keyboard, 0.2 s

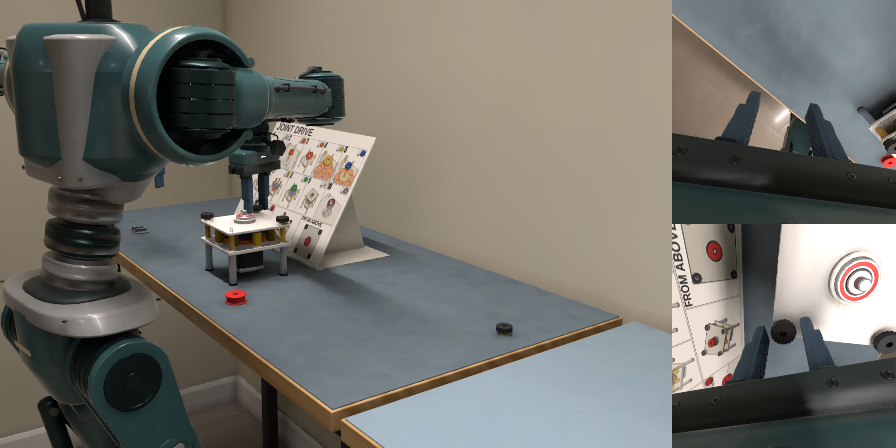R -169 332 1497, 0 100 0, -59 0 -81, 35. L -412 293 1569, 0 100 0, 89 0 -45, 50. Base. Camera 455, 0 24 97, 100 0 0

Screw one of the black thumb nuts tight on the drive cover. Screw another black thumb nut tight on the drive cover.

-
